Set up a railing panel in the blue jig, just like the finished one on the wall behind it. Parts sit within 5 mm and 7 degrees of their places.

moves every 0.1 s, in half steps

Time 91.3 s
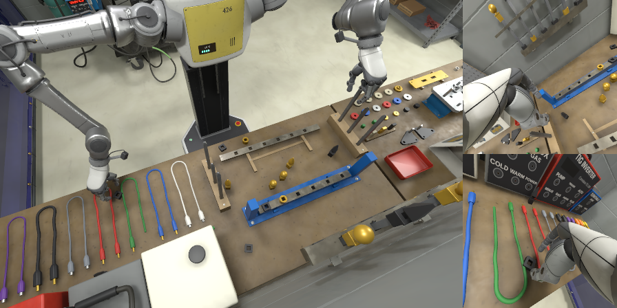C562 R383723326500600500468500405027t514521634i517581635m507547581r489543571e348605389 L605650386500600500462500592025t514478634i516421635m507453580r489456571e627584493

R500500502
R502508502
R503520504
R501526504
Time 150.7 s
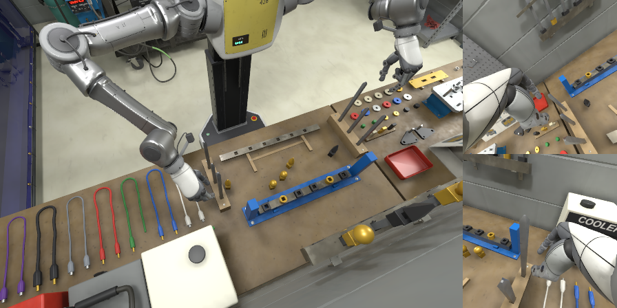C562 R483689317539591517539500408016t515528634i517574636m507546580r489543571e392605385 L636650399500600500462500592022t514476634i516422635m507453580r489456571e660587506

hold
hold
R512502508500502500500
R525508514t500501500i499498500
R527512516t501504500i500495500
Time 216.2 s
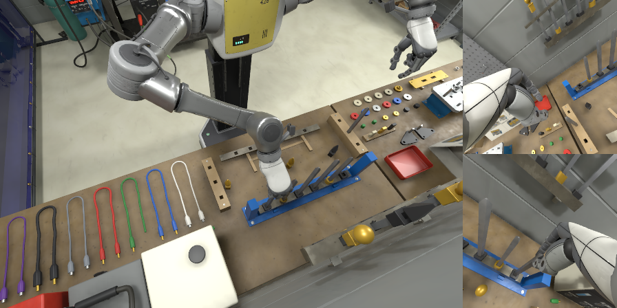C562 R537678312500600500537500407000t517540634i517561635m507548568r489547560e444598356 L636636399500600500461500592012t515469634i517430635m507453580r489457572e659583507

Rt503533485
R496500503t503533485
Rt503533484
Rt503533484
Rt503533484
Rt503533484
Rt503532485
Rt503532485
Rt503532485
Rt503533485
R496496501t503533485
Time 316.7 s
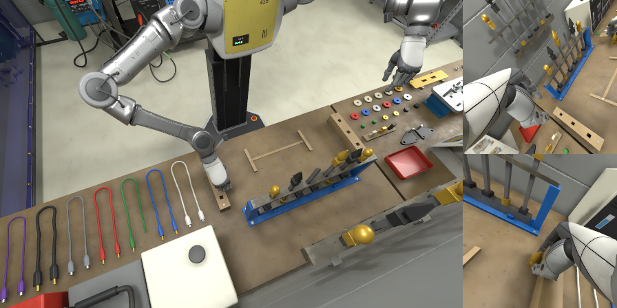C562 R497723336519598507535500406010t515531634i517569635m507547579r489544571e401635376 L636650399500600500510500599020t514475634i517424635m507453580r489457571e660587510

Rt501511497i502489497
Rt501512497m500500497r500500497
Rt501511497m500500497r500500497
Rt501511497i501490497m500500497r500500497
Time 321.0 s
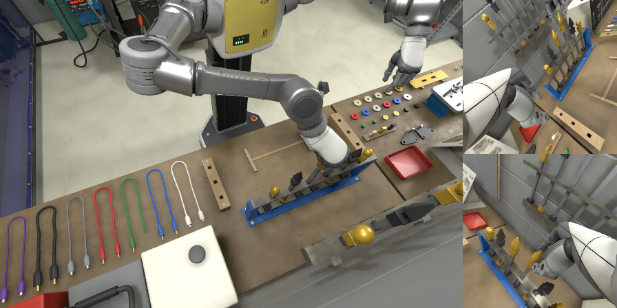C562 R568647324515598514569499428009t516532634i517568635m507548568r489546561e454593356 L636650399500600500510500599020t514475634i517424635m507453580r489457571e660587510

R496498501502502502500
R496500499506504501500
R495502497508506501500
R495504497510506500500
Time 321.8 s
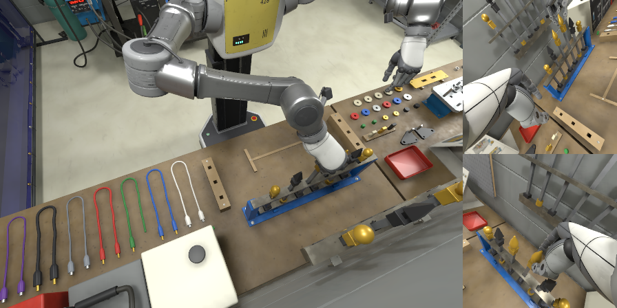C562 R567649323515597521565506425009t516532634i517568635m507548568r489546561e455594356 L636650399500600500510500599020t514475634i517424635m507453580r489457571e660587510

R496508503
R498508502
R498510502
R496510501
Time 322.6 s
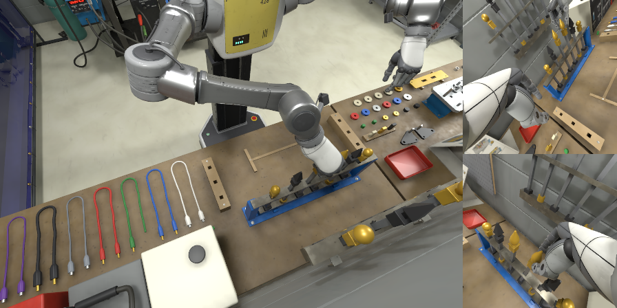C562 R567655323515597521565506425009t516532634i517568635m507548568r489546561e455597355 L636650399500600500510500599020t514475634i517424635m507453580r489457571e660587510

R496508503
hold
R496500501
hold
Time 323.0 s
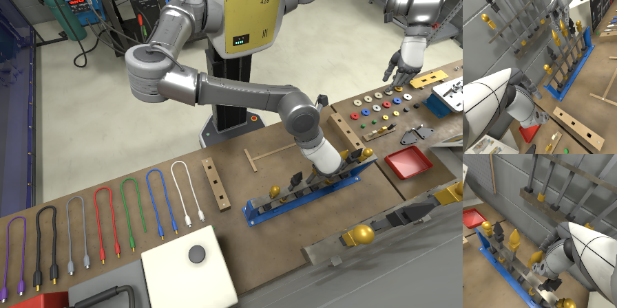C562 R567656323515597521565506425009t516533634i517568635m507548568r489546561e455598355 L636650399500600500510500599020t514475634i517424635m507453580r489457571e660587510

hold
Rt501508498i500493498
Rt500502500i500498500
Rt500499500i500501500
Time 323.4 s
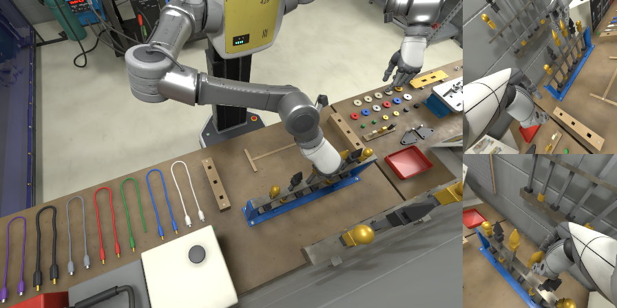C562 R567656323515597521565506425011t515532634i516569636m507548568r489546561e455598355 L636650399500600500510500599020t514475634i517424635m507453580r489457571e660587510

hold
Rt500499500i500501500
Rt500499500
Rt499497500i500503500
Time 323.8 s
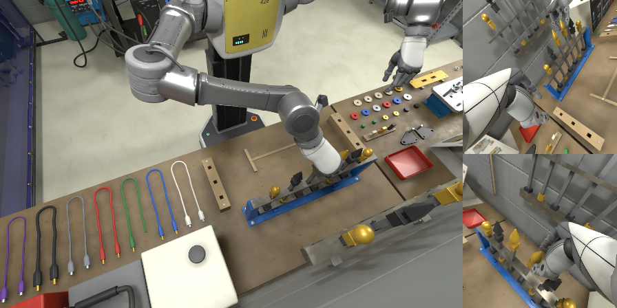C562 R567656323515597521565506425013t515530634i517571636m507548568r489546561e455598355 L636650399500600500510500599020t514475634i517424635m507453580r489457571e660587510

Rt499495500i500505500m500500502r500499503
Rm500500507r500499506
Rm500500507r500499507
Rm500500507r500499506
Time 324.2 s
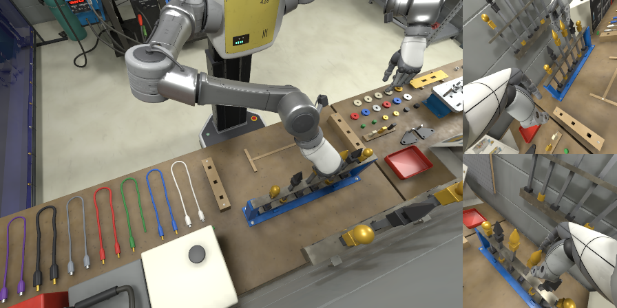C562 R567656323515597521565506425019t515526634i517575636m507548574r489545566e455598355 L636650399500600500510500599020t514475634i517424635m507453580r489457571e660587510

Rr500499505
hold
Rm500500502
R496494501
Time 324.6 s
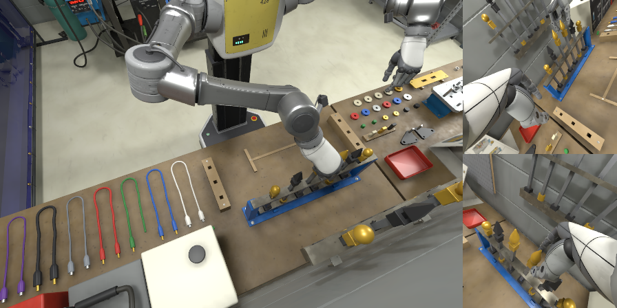C562 R567656323515597521565506425020t514526634i517576636m507548578r489544571e455598355 L636650399500600500510500599020t514475634i517424635m507453580r489457571e660587510

R493478497m500500502
R491458493
R488444492m500499501e499470508
R486440490m500499501
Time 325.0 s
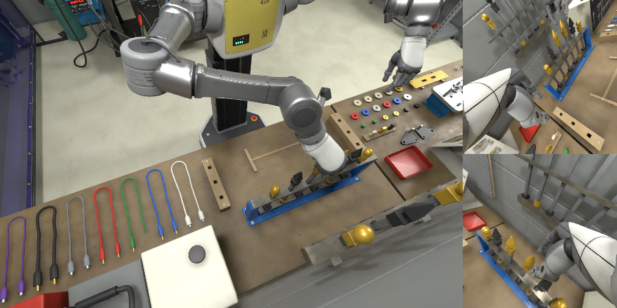C562 R566647321515597521565506425019t514526634i517576636m507547580r489544571e454594356 L636650399500600500510500599020t514475634i517424635m507453580r489457571e660587510

R480446491
R469456495498498500500
R447468501496496503500
R424478507495496505500
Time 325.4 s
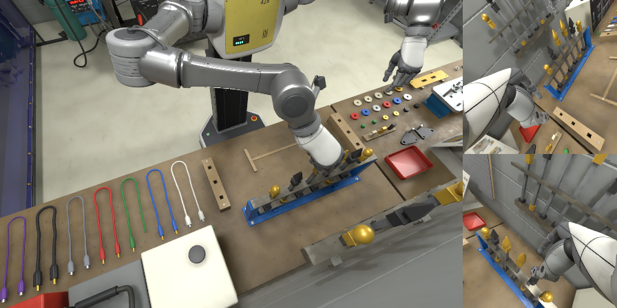C562 R557638321514597519567505426019t514526634i517576636m507547580r489544571e449589358 L636650399499600500510500599020t514475634i517424635m507453580r489457571e660587510

R407488514493494505500e424488519
R399496517493494505500e419490524
R398502520495494505500e418496528
R400508521495494505500
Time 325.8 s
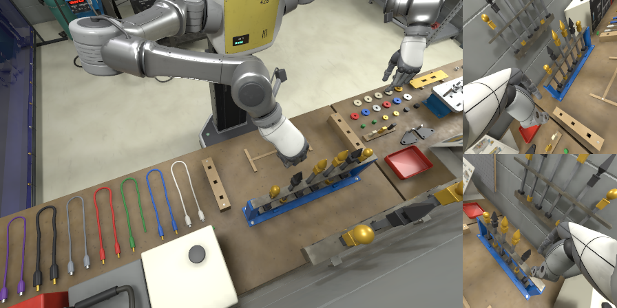C562 R536638324510599514569503428019t514526634i517576636m507547580r489544571e430587364 L636650399500600500510500599020t514475634i517424635m507453580r489457571e660587510

R401512523493494505500
R401514523493492505500
R401518525495492507500
R403520527495494507500
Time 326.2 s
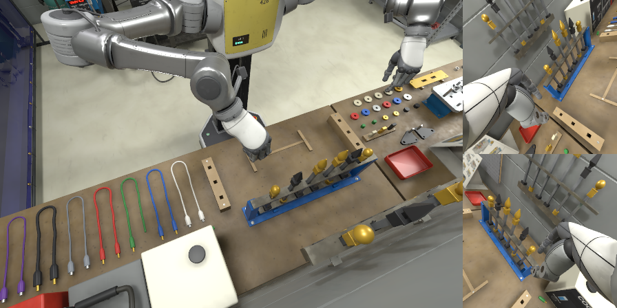C562 R515641329506600508573501432019t514526634i517576636m507547580r489544571e411588373 L636650399500600500510500599020t514475634i517424635m507453580r489457571e660587510

R404522529495494505500
R405522527493494505500
R411522524493494505500
R422522520495494505500
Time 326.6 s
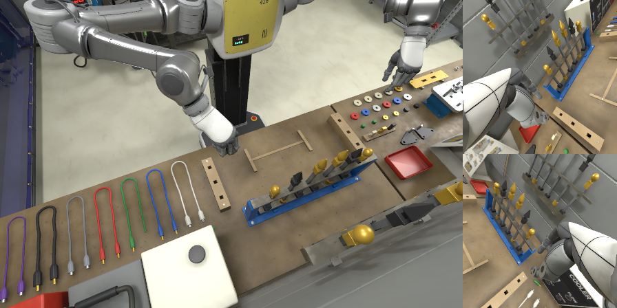C562 R495646334502600502576500435019t514526634i517576636m507547580r489544571e395590387 L636650399500600500510500599020t514475634i517424635m507453580r489457571e660587510

R434518516497496505500
R447514511496496503500
R461510511
R473506507498498502500
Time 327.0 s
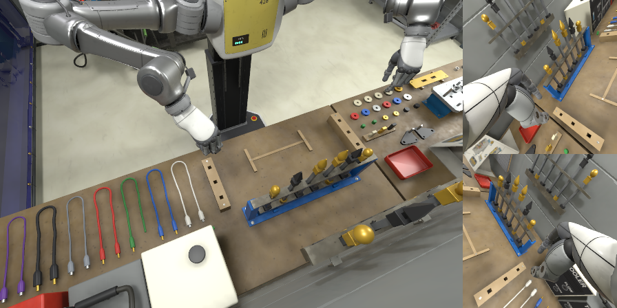C562 R484649336501600500577499437019t514526634i517576636m507547580r489544571e388591396 L636650399500600500510500599020t514475634i517424635m507453580r489457571e660587510

R487502504
hold
hold
hold
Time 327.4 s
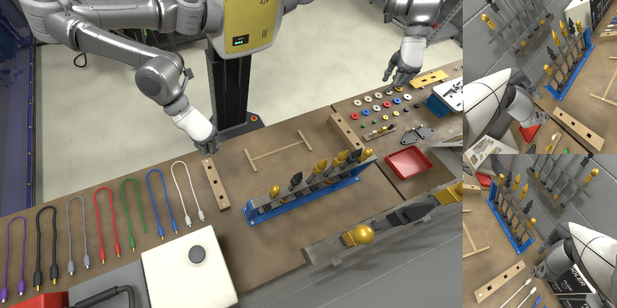C562 R483650336500600500578500437019t514526634i517576636m507547580r489544571e387591397 L636650399500600500510500599020t514475634i517424635m507453580r489457571e660587510

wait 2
R501498504
hold
R500500502
hold
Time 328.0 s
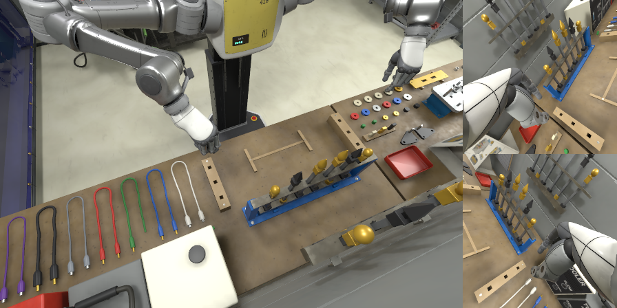C562 R484649337500600500578500437019t514526634i517576636m507547580r489544571e387591397 L636650399500600500510500599020t514475634i517424635m507453580r489457571e660587510

hold
hold
hold
hold
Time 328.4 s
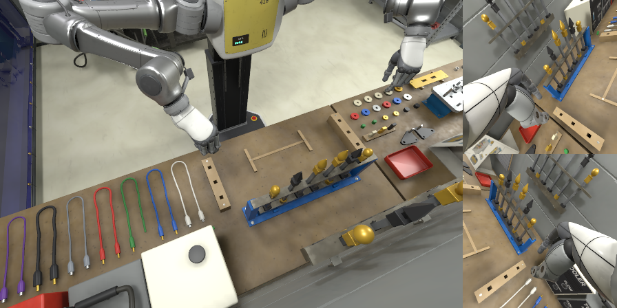C562 R484650336500600500578500437019t514526634i517576636m507547580r489544571e387591397 L636650399500600500510500599020t514475634i517424635m507453580r489457571e660587510

hold
hold
hold
hold
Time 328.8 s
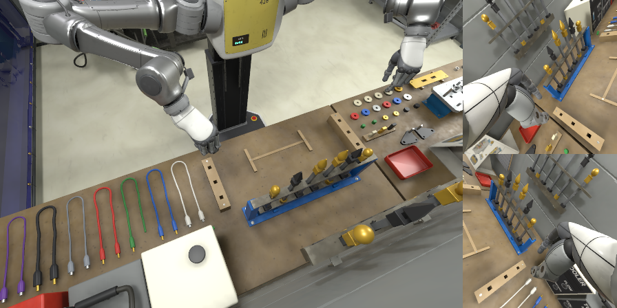C562 R484650336500600500578500437019t514526634i517576636m507547580r489544571e387591397 L636650399500600500510500599020t514475634i517424635m507453580r489457571e660587510

done
